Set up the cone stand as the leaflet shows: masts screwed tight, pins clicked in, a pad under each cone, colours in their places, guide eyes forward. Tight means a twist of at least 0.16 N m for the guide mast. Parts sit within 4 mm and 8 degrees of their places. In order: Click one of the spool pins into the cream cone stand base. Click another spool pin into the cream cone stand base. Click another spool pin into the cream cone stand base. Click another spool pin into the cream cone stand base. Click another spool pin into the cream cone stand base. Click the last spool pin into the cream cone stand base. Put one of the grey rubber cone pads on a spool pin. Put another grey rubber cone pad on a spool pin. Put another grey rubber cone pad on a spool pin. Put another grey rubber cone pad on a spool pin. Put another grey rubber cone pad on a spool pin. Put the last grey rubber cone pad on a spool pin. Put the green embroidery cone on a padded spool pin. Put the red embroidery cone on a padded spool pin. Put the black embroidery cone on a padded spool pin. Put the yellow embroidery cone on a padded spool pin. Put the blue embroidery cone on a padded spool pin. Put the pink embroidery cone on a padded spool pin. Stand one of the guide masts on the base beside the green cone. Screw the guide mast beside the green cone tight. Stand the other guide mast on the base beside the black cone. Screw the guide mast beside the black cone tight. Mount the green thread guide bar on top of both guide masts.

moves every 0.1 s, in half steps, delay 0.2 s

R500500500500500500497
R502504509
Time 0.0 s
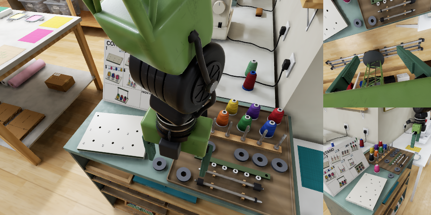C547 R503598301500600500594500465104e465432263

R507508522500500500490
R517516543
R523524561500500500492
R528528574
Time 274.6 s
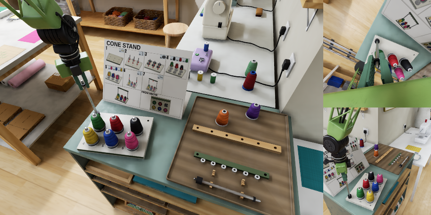C547 R416625397500600500590500544015e411468329

R500500500500506500500
R500500500500530500500
R500500500500558500500
R500500500500570500500
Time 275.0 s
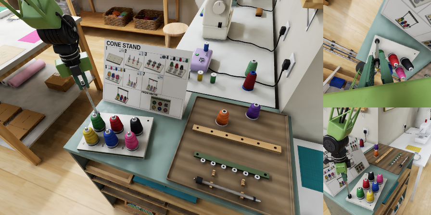C547 R416625397500600500595500530015e411468329

R500500500500572500500
R500500498500574500500
R500500498500574500500
R500500500500572500500
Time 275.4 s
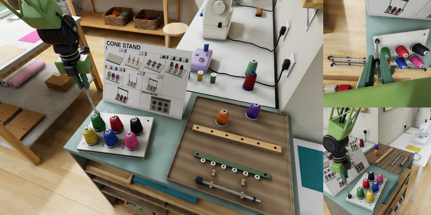C547 R416625397500600500597500476015e411468329

R500500500500572500500
R502500498500574500500
R502500498500574500500
R500500500500572500500
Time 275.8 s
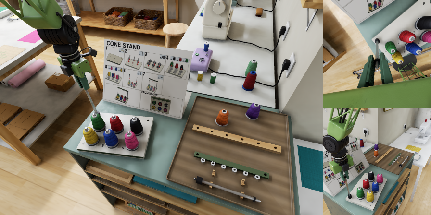C547 R417625397500600500575500434015e411468329

R500500500500572500500
R500500498500574500500
R500500498500574500500
R500500500498572500500
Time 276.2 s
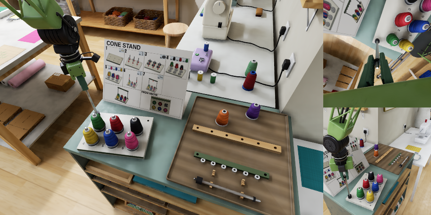C547 R417625396500600501524501403015e411468329

R500500500498572500500
R500500498500574500500
R500500498500574500500
R500500498500574500500
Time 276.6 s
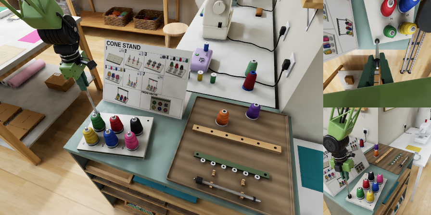C547 R417625396500600500470500405015e411468329

R500500500500572500500
R498500500498572500500
R498500500500574500500
R498500500500570500500
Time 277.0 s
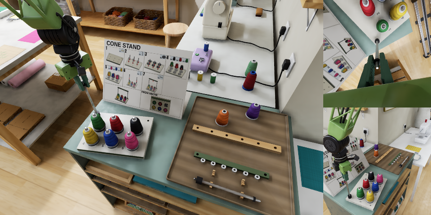C547 R416625395500600500430500429015e411468329

R500500500500546500500
hold
hold
hold
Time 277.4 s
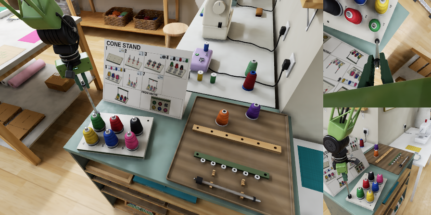C547 R416625395500600500410500456015e411468329

R500500500500500500515
R500500500500500500510
hold
hold
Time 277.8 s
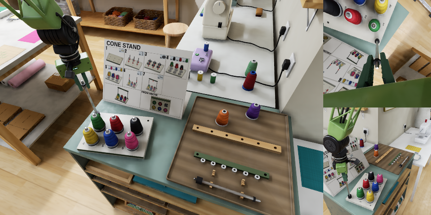C547 R416626395500600500410500456028e411468329

hold
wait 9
R500500500500488500500
R500500500500464500500
R500500500500446500500
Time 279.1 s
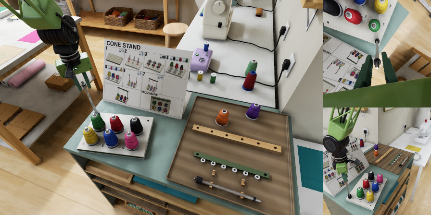C547 R416625395500600500413500450025e411468329

R500500500500438500500
R500500502500438500500
R500500502500438500500
R498500500500438500500
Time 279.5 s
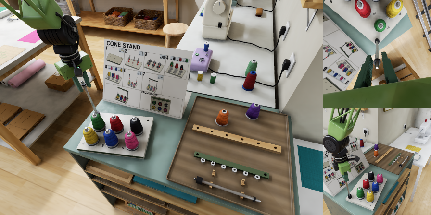C547 R416625396500600500444500417025e411468329

R498500500500438500500
R500500500500438500500
R500500500500438500500
R500500500500438500500
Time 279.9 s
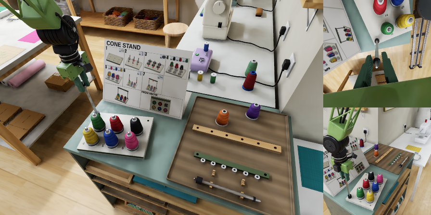C547 R416626396500600500487500401025e410468329

R500500500500438500500
R500500500500436500500
R500500500500436500500
R500500500500438500500
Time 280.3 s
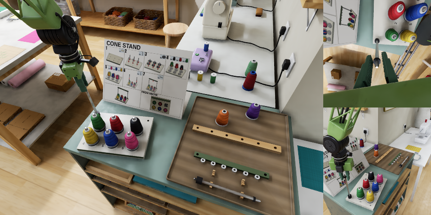C547 R416625396500600500533500406025e411468329

R500500500498438500500
R500500500498438500500
R500500500500438500500
R500500500500438500500
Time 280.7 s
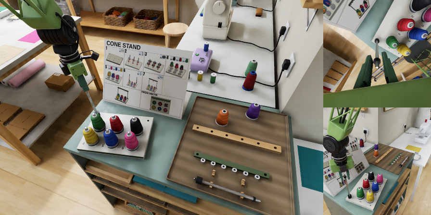C547 R416625396500600500568500426025e410468329

R500500500500438500500
R500500500500438500500
R500500500500438500500
R502500500500438500500
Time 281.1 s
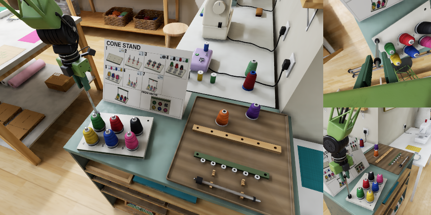C547 R416625397500600500593500465025e410468329

R500500500500438500500
R500500500500438500500
R500500500500438500500
R502500500498438500500
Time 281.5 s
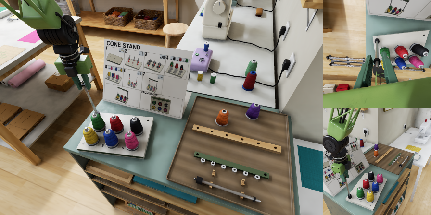C547 R416625397500600500599500516025e410468329

R500500500498450500500
R500500500500474500500
hold
hold
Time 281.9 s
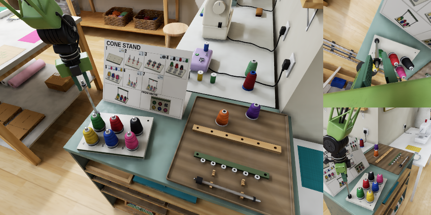C547 R416625397500600500590500543025e410468329

R498500500500500500500
hold
hold
hold
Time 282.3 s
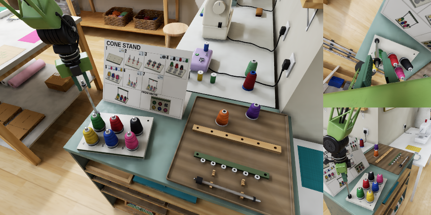C547 R416625397500600500590500544025e410468329

R500500500500500500475
hold
hold
hold
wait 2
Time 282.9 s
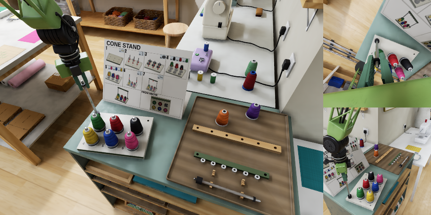C547 R416625397500600500590500544015e410468329

hold
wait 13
R500500500500514500500
R500500500500542500500
R500500500500564500500
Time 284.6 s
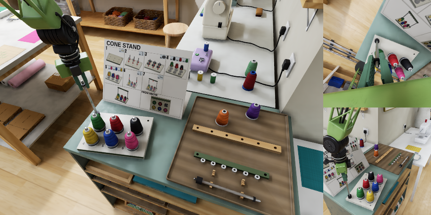C547 R416625397500600500592500540015e410468329

R500500500500572500500
R500500500500574500500
R500500500500574500500
R500500500500572500500
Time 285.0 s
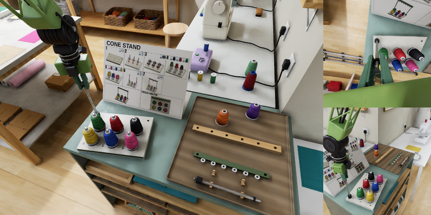C547 R416625397500600500600500498015e410468329

R500500500500572500500
R500500500500574500500
R500500500500574500500
R500500500500572500500
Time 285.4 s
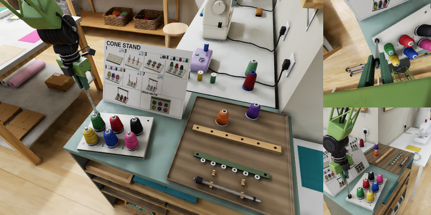C547 R416626397500600500584500446015e411468329

R500500500500572500500
R500500500500574500500
R500500500500574500500
R500500500500574500500
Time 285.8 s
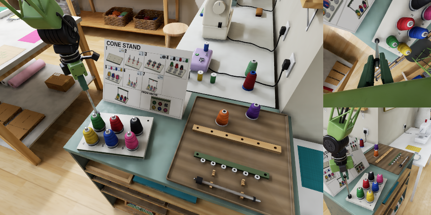C547 R416626396500600500538500408015e411468329

R500500500500572500500
R500500498500572498500
R500500498500574498500
R500500500500574500500
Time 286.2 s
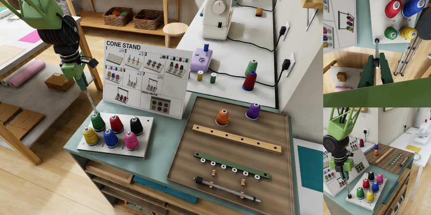C547 R416626396500600500492500400015e411468329

R500500500500572500500
R500500500500572500500
R500500500500574500500
R500500500500574500500
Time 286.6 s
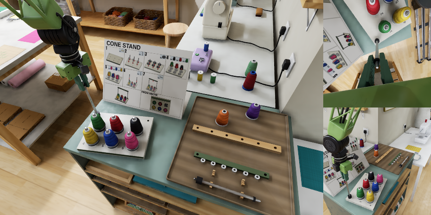C547 R416626395500600500441500419015e411468329

R500500500500562500500
R500500500500534500500
hold
hold
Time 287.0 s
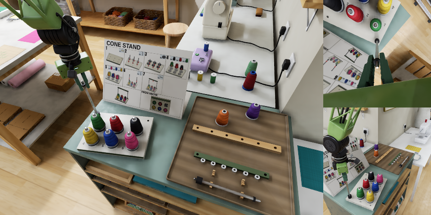C547 R416626395500600500410500456015e411468329

R500500500500500500514
R500500500500500500510
hold
hold
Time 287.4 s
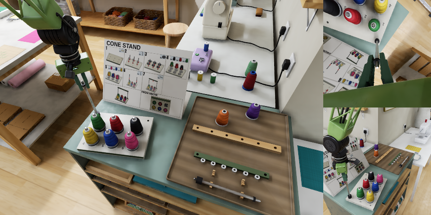C547 R416626395500600500410500457021e411468329

hold
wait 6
R500500500500490500500
R500500500500466500500
R500500500500446500500
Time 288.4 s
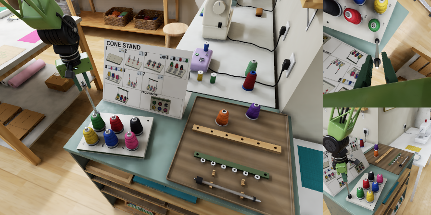C547 R416626395500600500413500451025e411468329

R500500500500438500500
R500500500500438500500
R500500500500438500500
R500500500500438500500
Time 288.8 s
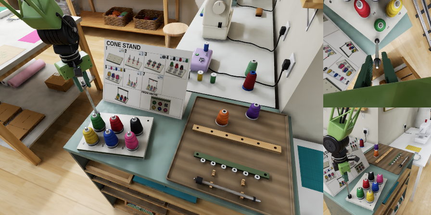C547 R416626396500600500443500418025e411468329

R498500500500438500500
R498500500500438500500
R500500500500438500500
R502500500500438500500
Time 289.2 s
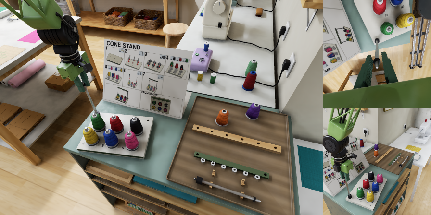C547 R416626396500600500480500402025e411468329

R502500500500438500500
R500500500500438500500
R500500500498438500500
R500500500498438500500
